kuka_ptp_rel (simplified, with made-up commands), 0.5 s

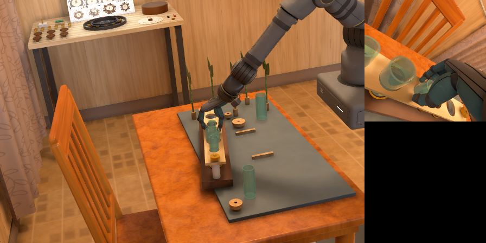R joints -33 42 -26 103 134 -12 -94, 562 44 114, 1 -3 -100, 91 -42 2, 27, tips 13 19 104, 18 57 105, 3 59 105. Torso joints 573. Base. Camera 752 1483 845, -6 -90 -43, -99 12 -11

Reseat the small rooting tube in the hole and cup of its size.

PTP_REL {A1 0.64, A2 -0.81, A3 0.57, A4 0.08, A5 -0.04, A6 -0.51, A7 -0.66}
GRIP(36.8)
SET_thumb({thumb_x 0.0, thumb_y 1.1, thumb_z 0.1})
